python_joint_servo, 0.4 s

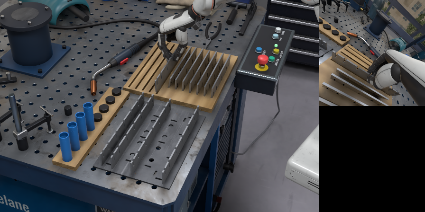R joints 8 33 89 22 33 -57, 770 -19 71, -1 0 -100, 96 29 -1, 0, tips 22 56 176, 34 76 178, 10 76 178, -14 58 83, -31 58 75. Torso joints 542. Base. Camera -189 1246 1129, 49 -60 -63, -78 -63 0
arm.servo_j([0.132, 0.568, 1.546, 0.392, 0.580, -0.987])
arm.gripper.move(0.000)
arm.move_thumb(0.022, 0.056, 0.176)
arm.move_index(0.034, 0.076, 0.178)
arm.move_middle(0.010, 0.076, 0.178)
arm.move_ring(-0.014, 0.058, 0.083)
arm.move_little(-0.031, 0.058, 0.075)
torso.move(0.542)
base.move(0.000, 0.000, 0.000)

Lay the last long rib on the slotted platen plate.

arm.servo_j([0.142, 0.508, 1.601, 0.513, 0.536, -1.074])
arm.move_thumb(0.024, 0.083, 0.165)
arm.move_index(0.031, 0.063, 0.172)
arm.move_middle(0.008, 0.063, 0.171)
arm.move_ring(-0.015, 0.061, 0.080)
arm.move_little(-0.030, 0.059, 0.073)
